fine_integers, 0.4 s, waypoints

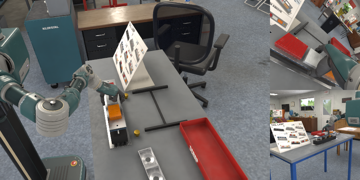R 491 -37 97, 1 0 -100, 99 12 1, 71, tips 15 5 125, 24 90 125, 7 91 125, -10 42 56, -22 42 51. Base. Camera 569 -887 828, 4 78 -62, 99 -9 -5
49118,-3696,9697,20756,23483,13,7084,1519,466,12479,2353,9043,12544,656,9058,12525,-996,4224,5605,-2170,4162,5060,0,0,0

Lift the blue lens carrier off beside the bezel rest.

50855,-4085,11896,20756,23480,20,5610,1419,2266,12379,2269,8129,12596,633,8046,12431,-996,4324,5605,-2087,4067,5122,-33,-11,5
